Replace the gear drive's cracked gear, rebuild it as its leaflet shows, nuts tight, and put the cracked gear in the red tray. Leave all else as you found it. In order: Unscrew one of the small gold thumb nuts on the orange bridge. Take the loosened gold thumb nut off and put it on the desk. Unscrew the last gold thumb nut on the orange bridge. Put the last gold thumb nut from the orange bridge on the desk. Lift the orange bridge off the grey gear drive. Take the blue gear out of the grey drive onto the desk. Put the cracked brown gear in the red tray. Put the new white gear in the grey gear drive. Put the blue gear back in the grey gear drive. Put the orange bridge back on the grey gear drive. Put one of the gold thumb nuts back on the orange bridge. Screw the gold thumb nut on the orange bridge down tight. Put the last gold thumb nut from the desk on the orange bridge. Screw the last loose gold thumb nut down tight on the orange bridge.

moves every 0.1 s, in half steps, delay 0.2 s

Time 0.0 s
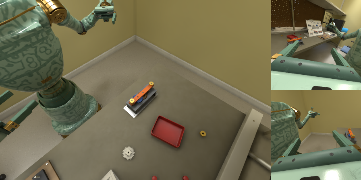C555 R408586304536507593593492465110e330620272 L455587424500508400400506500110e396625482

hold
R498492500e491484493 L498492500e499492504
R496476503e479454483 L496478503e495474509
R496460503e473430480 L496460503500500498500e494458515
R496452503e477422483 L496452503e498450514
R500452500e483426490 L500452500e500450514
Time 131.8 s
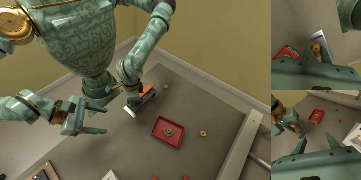C555 R473606291576564508510500400066e359575289 L496629323500600500464500593032e527554385

L497498500499386499500
L497498500500384500500
L499500499497384500500e503522503
L500500500497386500500
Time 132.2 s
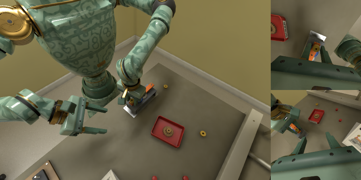C555 R473606291576564508510500400066e359575289 L496629323500600500406500535032e527556386

L500500503497386500500
L500500500499386499500
L499498499500384500500
L500498500499384501500
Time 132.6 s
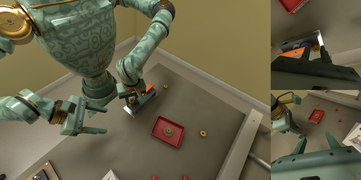C555 R473606291576564508510500400066e359574289 L496629323500600500411500454032e528560387

L500500500497386500500
L499500501497386500500
L499500501500386500500
L500498500499386501500
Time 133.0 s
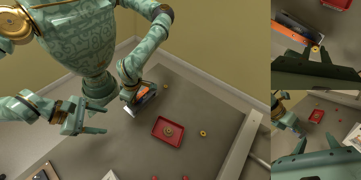C555 R473606291576564508510500400066e359574289 L496629323500600500476500403032e528565387

L499498499499384501500e497530503
L500498500499384499500
L499500501500386500500
L497500500499386501500
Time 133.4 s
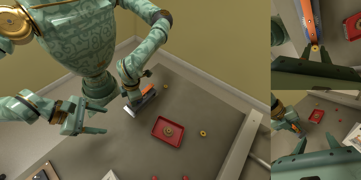C555 R473606291576564508510500400066e359574289 L496629323500600500558500418032e528570388

L500498500497410500500
L500498500499456499500
L499500501500488500485
hold
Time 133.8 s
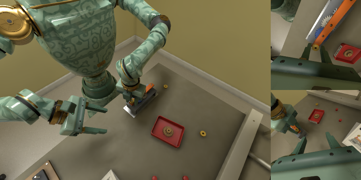C555 R473606291576564508510500400066e359574289 L496629323500600500594500465032e527574388

hold
L501500501500502500500
L501500501500526500500
L501500501501570499495
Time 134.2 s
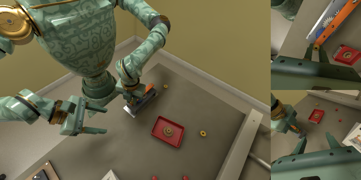C555 R473606291576564508510500400066e359574289 L496629323500600500594500467021e527574388

L501500501501604499500
L503500500501616499500
L503500500501616499500
L504500498501616499500
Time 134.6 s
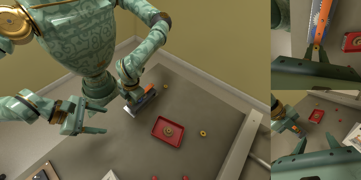C555 R473606291576564508510500400066e359574289 L495629323499600500555500417021e528570388

L504500498500616497500
L506500497500618497500e501480499
L506500497500618497500
L507502495500616497500
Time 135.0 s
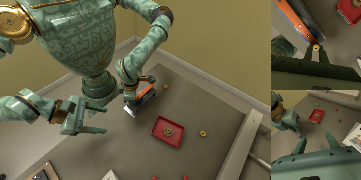C555 R473606291576564508510500400066e359575289 L495629324499600500474500403021e528565387

L505502494500616497500
L505502494500616497500
L504502493500618497500
L504502493499618499500
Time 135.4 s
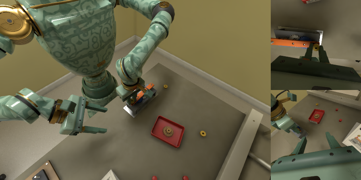C555 R473606292576564508510500400066e359575289 L495629324499600501411499455021e528560387

L502502491500616500500
L501502493500616500500
L501502493499618499500
L498502493499618499500e497492497
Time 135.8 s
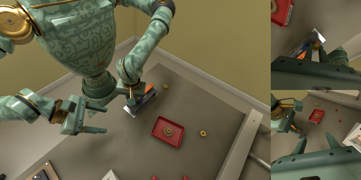C555 R473606292576564508510500400066e359575289 L496629324499600501407499537021e527556386

L498502493500616500500
L497502494500616500500
L497502494500618500500
L496502496500618500500
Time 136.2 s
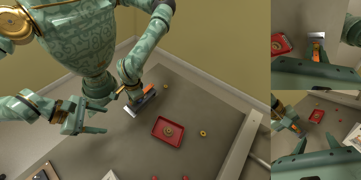C555 R473606291576564508510500400066e359575289 L496629323500600500466500594021e527554385

L497502497501616501500
L496502499503616500500
L497502500503618500500
L497502500503618500500
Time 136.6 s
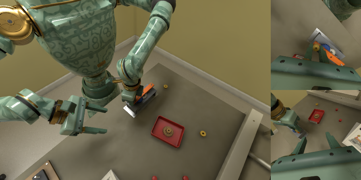C555 R473606291576564508510500400066e359575289 L496629323500600500548500588021e526551385

L497502503503592500500
L497502503501546499500
hold
hold
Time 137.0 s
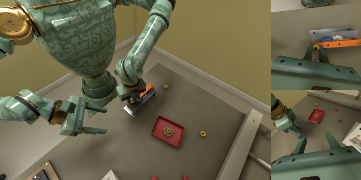C555 R473606291576564508510500400066e359575289 L496629322500600499590501544021e525549384

L499502504500500500514
L499502504500500500511
hold
hold
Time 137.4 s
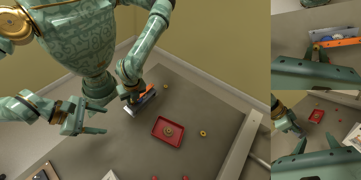C555 R473606291576564508510500400066e359575289 L496629322500600499590501543021e525549385

hold
L500500500
L500500500500492500500
L500500500500454500500
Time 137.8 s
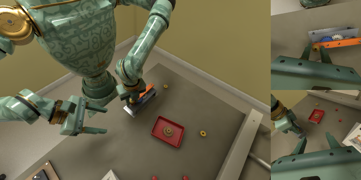C555 R473606291576564508510500400066e359575289 L496629323500600499590500543032e525549385

L500500500500412500500
L497498500500390500500
L497498500497384500500e506516503
L499500501497384500500
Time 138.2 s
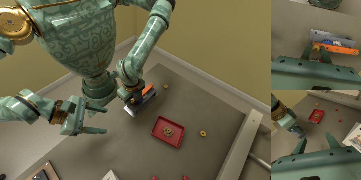C555 R473606291576564508510500400066e359575289 L496629323500600500556500583032e525550384

L501500501497386500500
L500500500499386501500
L500500500499384501500
L500498500499384499500
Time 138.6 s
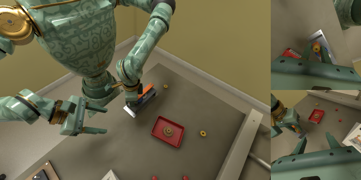C555 R473606291576564508510500400066e359575289 L496629323500600500475500597032e526554385

L500498500499386499500
L497500500497386500500
L500500500497386500500
L499498501499384501500
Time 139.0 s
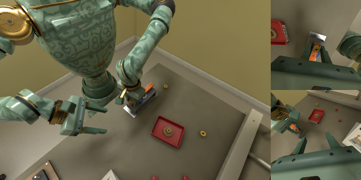C555 R473606291576564508510500400066e359575289 L496629322500600500411500545032e527556385

L499500501499384501500
L500500500499386499500
L500498500499386499500e501522501
L499498501499386501500
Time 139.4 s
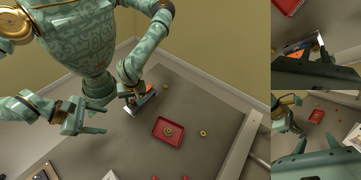C555 R473606291576564508510500400066e359575289 L496629323500600500407500463032e528559386

L500500500499384501500
L500500500500384500500
L497498500499386499500
L499498501499386499500
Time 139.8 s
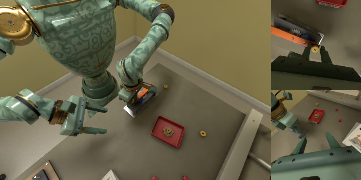C555 R473606291576564508510500400066e359575289 L496629322499600500457500410032e528563387

L500498500497386500500
L500500500499386501500
L500500500499386501500
L497500500499384501500
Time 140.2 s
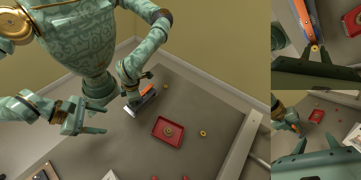C555 R473606291576564508510500400066e359575289 L496629322500600500548500412032e528569387

L499498501499392501500
L500498500500432500500
L500500500500476500485
hold
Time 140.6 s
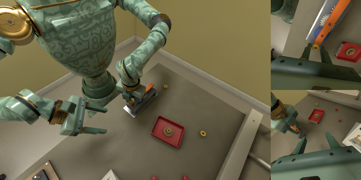C555 R473606291576564508510500400066e359575289 L496629322499600500594501465032e527573388

L503500500499500499500
hold
L503500500499508499495
L503500500501548499500
L503500500501590499500e501484499
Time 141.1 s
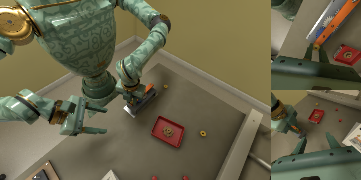C555 R473606291576564508510500400066e359575289 L495629323499600500594501466021e527573388

L503500500501612499500
L506500500500616497500
L507500498500616497500
L507500498500616497500
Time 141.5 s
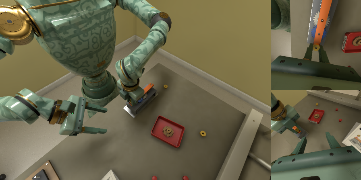C555 R473606291576564508510500400066e359575289 L495629323499600500556501417021e528569387

L508502497500618497500
L508502494500618497500
L510502493500618497500
L508502491500618497500
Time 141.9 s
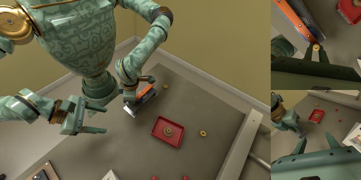C555 R473606292576564508510500400066e359575289 L495629324499600500475500403021e528564387

L508502491499618499500
L507502490499618499500
L505502488499618499500e497488497
L504502487499616499500
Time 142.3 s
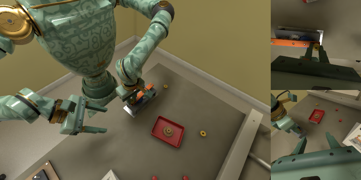C555 R473606292576564508510500400066e359575289 L495629324499600501411500455021e528559386

L504502487497616500500
L501502487497618500500
L500502489497618500500
L500502489497618500500
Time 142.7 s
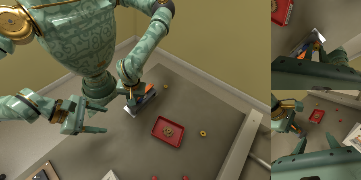C555 R473606292576564508510500400066e359575289 L496629324499600502404499526021e527557386

L498502490499618501500
L497502492499618501500
L495502493500618500500
L495502493500618500500
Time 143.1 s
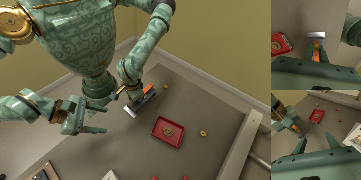C555 R473606291576564508510500400066e359575289 L496629323500600501466499594021e526553385

L496502496501618501500
L496502496501618501500
L496502499501618501500
L496502499503610500500
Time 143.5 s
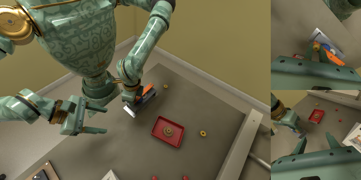C555 R473606291576564508510500400066e359575289 L496629323500600500548500588021e525550385

L497502500503570500500
hold
L499502501500506500500
hold
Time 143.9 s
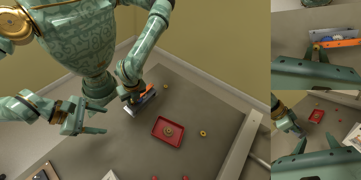C555 R473606291576564508510500400066e359575289 L496629322500600500590500545021e525549384

L499502501500500500500
hold
hold
L499502501500500500514
L499502501500500500511
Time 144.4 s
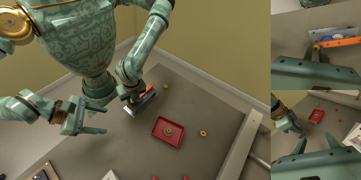C555 R473606291576564508510500400066e359575289 L496629322500600500590500543021e525549384

hold
hold
L500502503500492500500
L499502501500454500500e506512505
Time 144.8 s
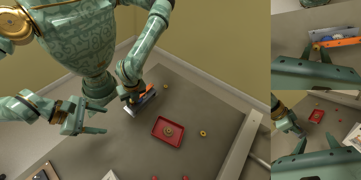C555 R473606291576564508510500400066e359575289 L496629322500600500590500543032e525549384

L499502501499412501500
L500502500497390500500
L499502501497384500500
L496502502499384501500
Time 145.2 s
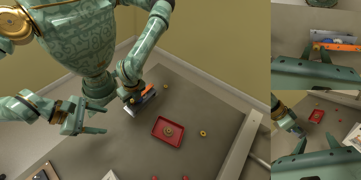C555 R473606291576564508510500400066e359575289 L496629322500600500564500576032e525551385

L497502500499384501500
L499502499497384500500
L499502501497384500500
L497502500499386501500
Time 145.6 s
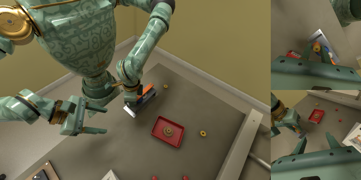C555 R473606291576564508510500400066e359575289 L496629322500600500496500600032e526553385

L497500500499386501500
L499500499497384500500
L500500500497384500500
L500498500499386499500
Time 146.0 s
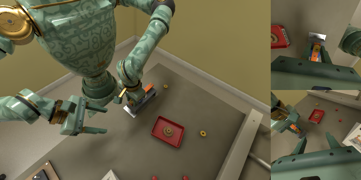C555 R473606291576564508510500400066e359575289 L496630322499600500416499554032e527556385

L500498500499386499500
L500500503500384500500
L500500503497384500500e504526504
L500500500497384500500
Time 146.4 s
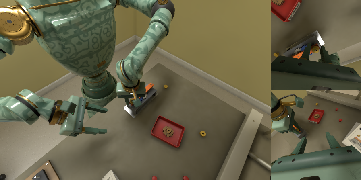C555 R473606291576564508510500400066e359575289 L496629322500600500404500473032e527559386

L499500499497386500500
L499500499499386501500
L500500500499384501500
L500500500500384500500
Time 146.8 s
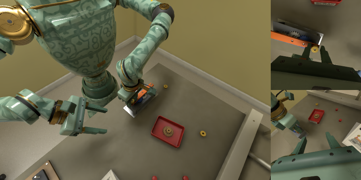C555 R473606291576564508510500400066e359575289 L496629322500600500456500410032e528564387

L500500500500386500500
L497500500497386500500
L499500499497384500500
L499500499499384501500
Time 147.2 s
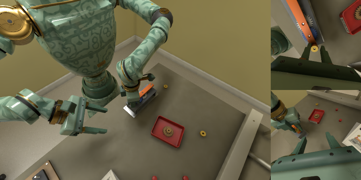C555 R473606291576564508510500400066e359575289 L496630322500600500538500408032e528569387

L500500500499394501500
L499498501499432499500
L500498500499474499468
L500498500
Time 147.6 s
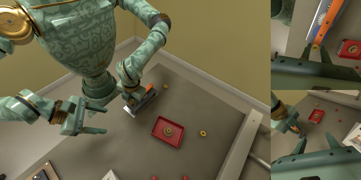C555 R473606291576564508510500400066e359575289 L496630322500600500593500462032e527573388

hold
L503500500500502500500
L503500500500510500500
L503500500500548500500
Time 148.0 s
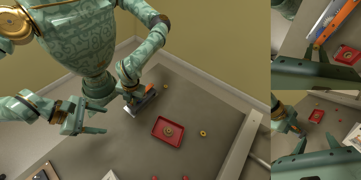C555 R473606291576564508510500400066e359575289 L495630322500600500594500467021e527573388

L503500500501590499500
L506500500501610499500
L507500498501616499500
L508500497501616499500
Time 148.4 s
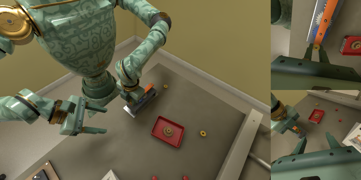C555 R473606291576564508510500400066e359575289 L495630323499600500565501424021e527570387

L510500495500616497500
L508500494500616497500e500482497
L507502493500618497500
L508502491499618499500
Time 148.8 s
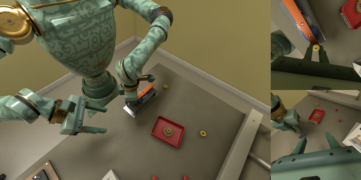C555 R473606292576564508510500400066e359575289 L495629323499600501487501401021e528565387

L508502491499616499500
L507502490499616499500
L507502490499618499500
L505502488499618499500
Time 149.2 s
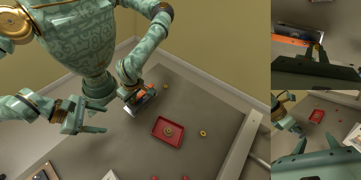C555 R473606292576564508510500400066e359575289 L495629324499600501424500435020e528562386

L504502487499618499500
L504502487499618499500
L502502489499618499500
L501504487499618499500
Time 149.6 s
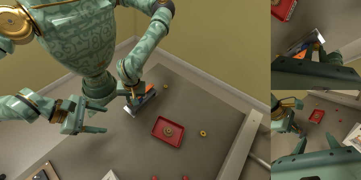C555 R473606292576564508510500400066e359575289 L496629324499600501403499524020e527557386

L500504489499618499500
L500504489500618500500
L498504490500610500500
L498504490500572500500
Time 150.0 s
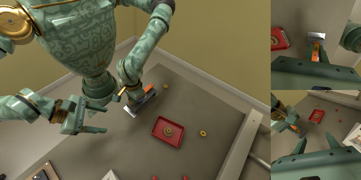C555 R473606292576564508510500400066e359575289 L496629323500600501452499588020e526553385

hold
hold
hold
L498504493500542500500
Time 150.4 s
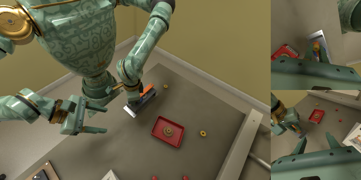C555 R473606292576564508510500400066e359575289 L496629323500600501481499598020e526552385

L498504496500576500500
L498504496500560500500e500506500
L498504496500524500500
hold
